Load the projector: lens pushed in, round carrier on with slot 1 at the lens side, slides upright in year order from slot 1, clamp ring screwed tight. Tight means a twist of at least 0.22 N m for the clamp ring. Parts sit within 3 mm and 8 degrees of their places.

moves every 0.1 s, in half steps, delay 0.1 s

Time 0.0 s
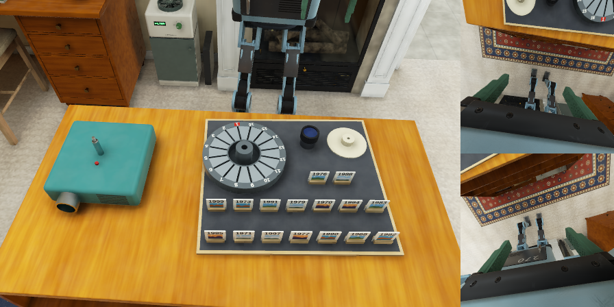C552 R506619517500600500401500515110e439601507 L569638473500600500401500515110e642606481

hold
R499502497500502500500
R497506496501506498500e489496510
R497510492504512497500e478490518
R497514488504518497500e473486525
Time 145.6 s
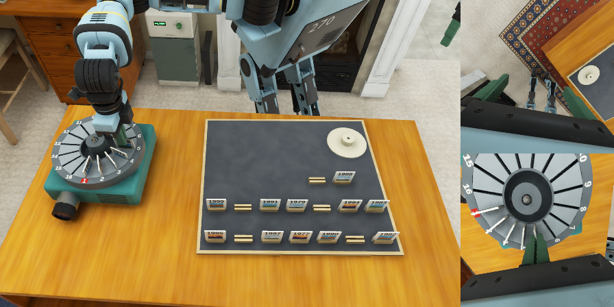C552 R433675393500600501508499600002e440614469 L654638451500600500417500445110e703606506

R500510500
R500508500
hold
R498502499
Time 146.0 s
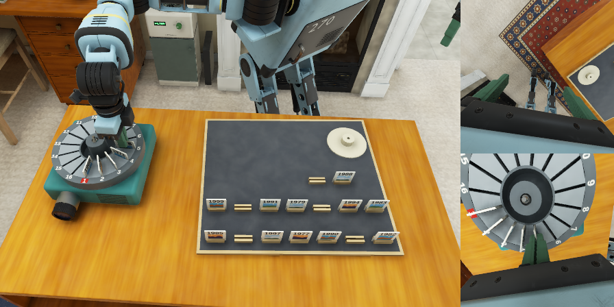C552 R434677393499600501508499600002e440614469 L654638451500600500417500445110e703606506

hold
hold
hold
R502500501500500500514
R502500501500500500508
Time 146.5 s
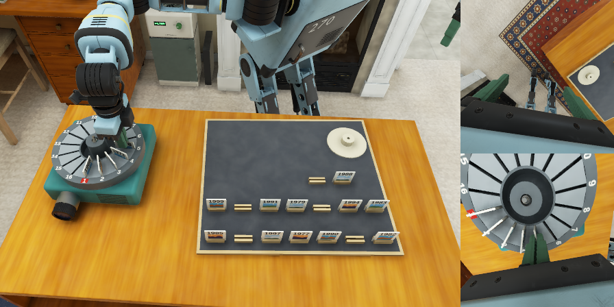C552 R433677393500600501508499600002e440614469 L654638451500600500417500445110e703606506

hold
hold
hold
hold
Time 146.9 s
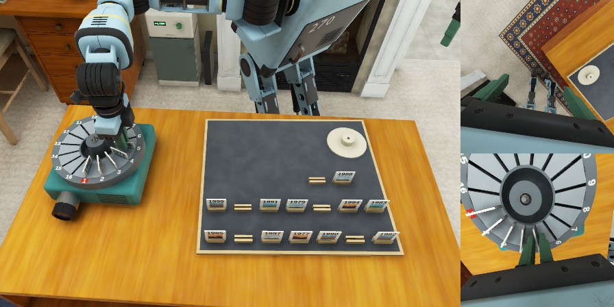C552 R434677393500600501508499600010e440614469 L654638451500600500417500445110e703606506

hold
hold
R498492499
R498480499
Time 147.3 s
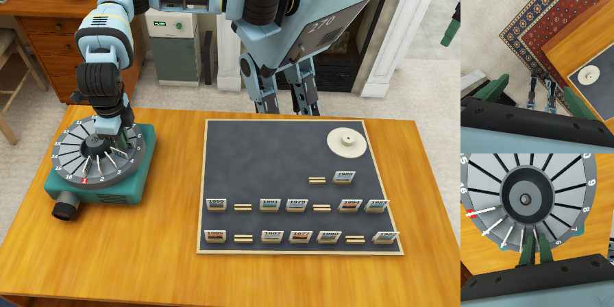C552 R434677393500600501508499600010e440614469 L654638451500600500417500445110e703606506

R501460498
R504446495e501494498
R517444488
R532454480500500500505
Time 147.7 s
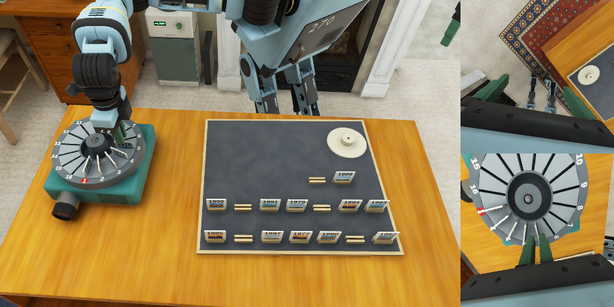C552 R434669392500600500508500600010e440612469 L654638451500600500417500445110e703606506

R553472472500498500500
R572488466
R581498461e504506455
R581504461501498498500
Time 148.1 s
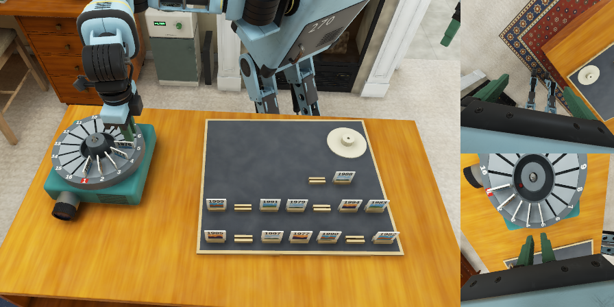C552 R444662387499600500507500600015e440611463 L654638451500600500417500445110e703606506

R582508459
R583510460500498500500
R585508457
R585504457500498500505e514518434
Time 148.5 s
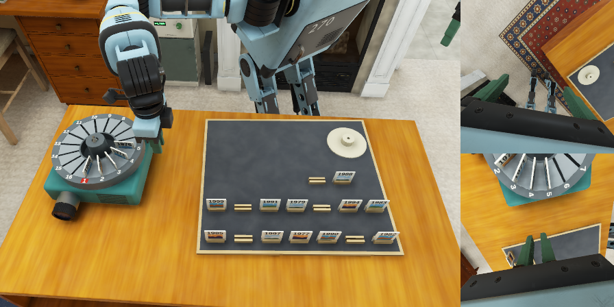C552 R462664378500600501506499600015e442612452 L654638451500600500417500445110e703607506

R585504457
R585506457498498499500
R583512460500498500500
R583510460500498500500
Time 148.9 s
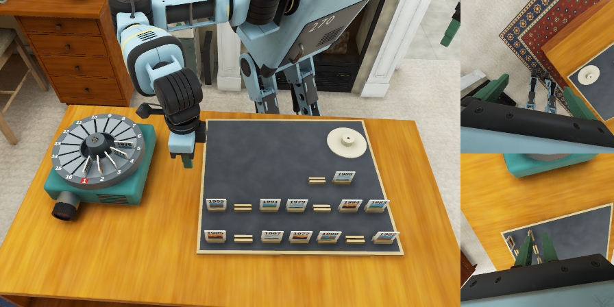C552 R481665369500600501505499600020e446615437 L654638451500600500417500445110e703606507

R584514458
R584516458498498499500
R583516460498498499503
R583514458500498500500
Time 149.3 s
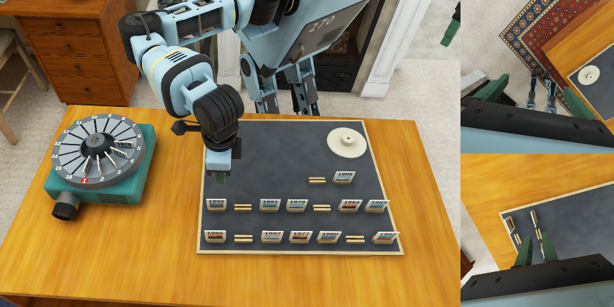C552 R499668360500600501504499600020e454620422 L654638451500600500417500445110e703606507

R583516458500498500495
R582518459
R579518460500498500500
R580516458
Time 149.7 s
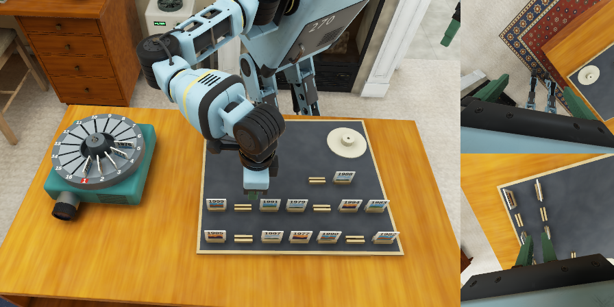C552 R517671351500600501503499600018e466625408 L654638451500600500417500445110e703606507

R579516456498498499500e568512451
R574518456
R569524462498498499500
R563532470
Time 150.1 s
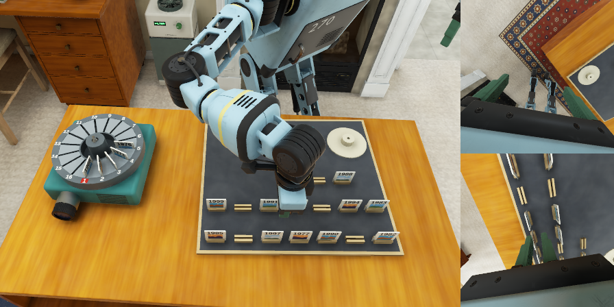C552 R534675342500600501501499600018e481629398 L654638451500600500417500445110e703606506

R544542481
R527548491
R511540496
R505528498
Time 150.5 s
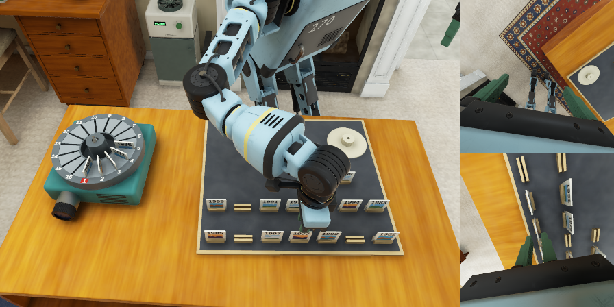C552 R544684338500600501501499600018e491633393 L654638451500600500417500445110e703606506

hold
R500504500
hold
hold
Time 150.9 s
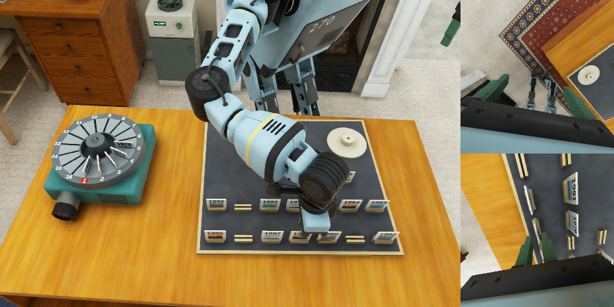C552 R545687338500600500501500600018e492634393 L654638451500600500417500445110e703606506

R499508502500498500503
R497518501499498502495
R497524501
R500524500500500500497
R500522500
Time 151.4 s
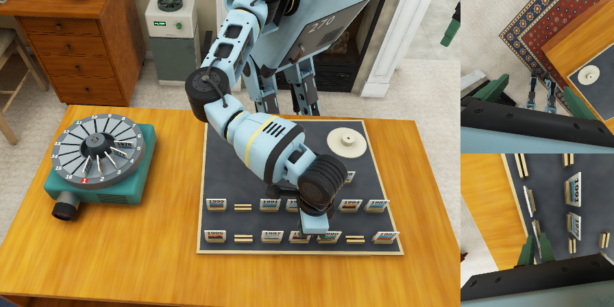C552 R544691338499600500500500600011e491636394 L654638451500600500417500445110e703606506

R500516500
R500510500
hold
hold
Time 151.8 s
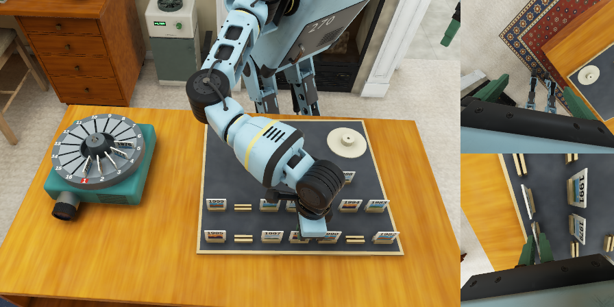C552 R544694338500600500500500600011e492636394 L654638451500600500417500445110e703606506

R500500500500500500489
hold
hold
hold
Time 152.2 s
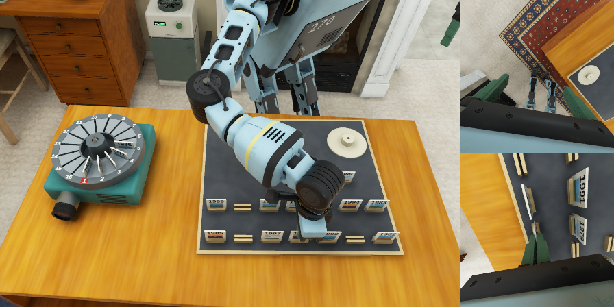C552 R544694338500600500500500600002e492636394 L654638451500600500417500445110e703606506

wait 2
R499490502
R499476502
R502454501
R500436500
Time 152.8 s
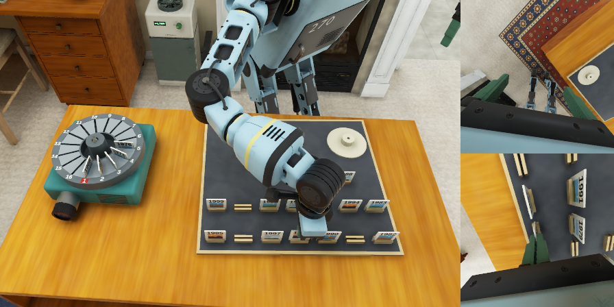C552 R544692338500600500500500600002e491636394 L654638451500600500417500445110e703606506

R498422504
R494420508
R478432514500498500500
R456448521
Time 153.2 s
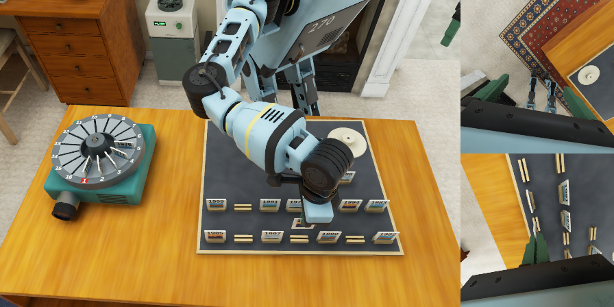C552 R544677339500600500500500600002e490631393 L654638451500600500417500445110e703606506

R436464531502496501500
R424474539502494501500
R418484545500492500500
R419486548500492500500
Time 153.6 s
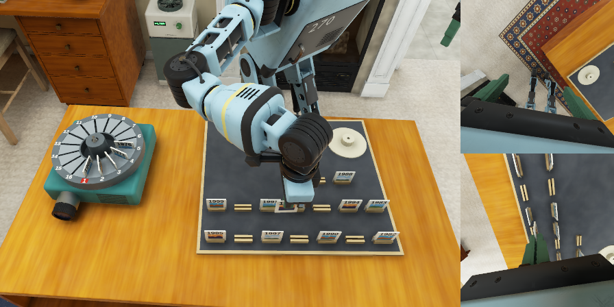C552 R531668345499600500496500600002e479627399 L654638451500600500417500445110e703606506

R418488545502494501500
R417490544503494499500
R418490547503494499500
R417488549500494500500
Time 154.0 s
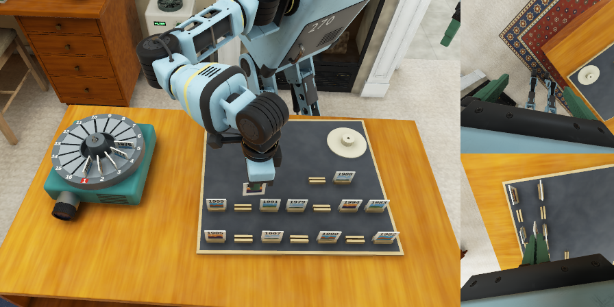C552 R514665354500600500491500600002e463624411 L654638451500600500417500445110e703606506

R415486548500494500500
R416486546502492501500e452480572
R419488548502492501500
R421488549500494500500
